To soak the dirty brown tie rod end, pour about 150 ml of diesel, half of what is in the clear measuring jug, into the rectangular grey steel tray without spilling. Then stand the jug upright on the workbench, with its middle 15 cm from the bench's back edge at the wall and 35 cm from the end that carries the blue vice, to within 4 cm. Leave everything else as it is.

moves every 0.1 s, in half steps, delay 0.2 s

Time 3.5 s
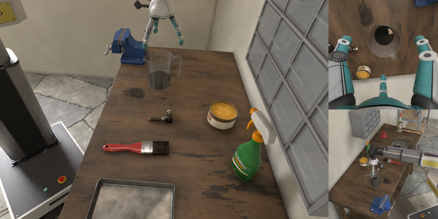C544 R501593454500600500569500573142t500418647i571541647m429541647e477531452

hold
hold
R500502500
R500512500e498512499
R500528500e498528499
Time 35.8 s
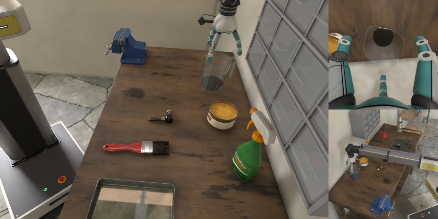C544 R562601453502600502562497578142t500418647i571542647m429541647e535539451

R498470499e501470498
hold
hold
hold
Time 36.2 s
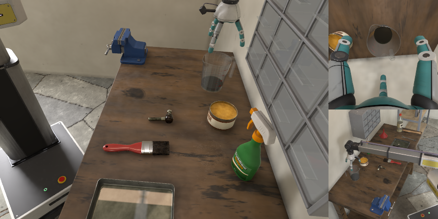C544 R562594453502600502562497578142t500418647i571542647m429541647e535532451

hold
hold
hold
hold
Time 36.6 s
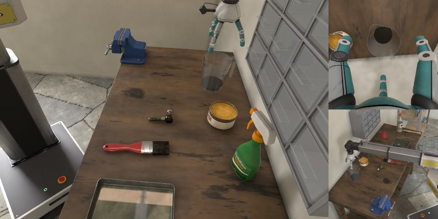C544 R562594453502600502562497578142t500418647i571542647m429541647e535532450

hold
hold
hold
hold
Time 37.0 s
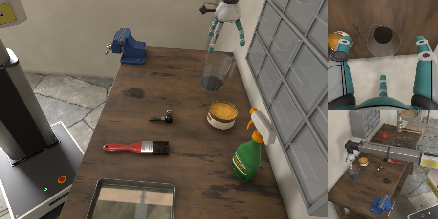C544 R562594453502600502562497578142t500418647i571542647m429541647e535532450

hold
hold
hold
hold
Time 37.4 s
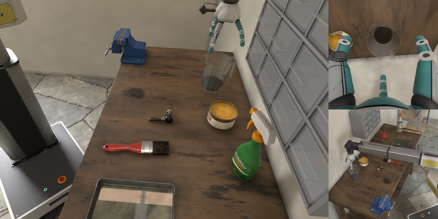C544 R562594453502600502562497578142t500418647i571542647m429541647e535532450

hold
hold
hold
hold
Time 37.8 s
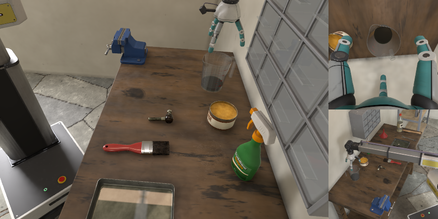C544 R562594453502600502562497578142t500418647i571542647m429541647e535532450

done
